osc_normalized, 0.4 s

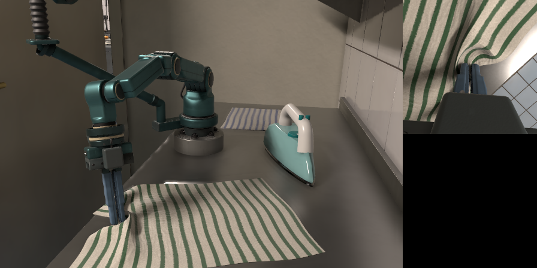R 272 -357 15, 24 -2 -97, -9 -100 0, 3. Camera 867 -557 379, -80 52 -31, 55 84 0

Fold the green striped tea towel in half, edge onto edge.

[0.007, 0.023, 0.019, -0.106, 0.017, -0.028, 0.99]
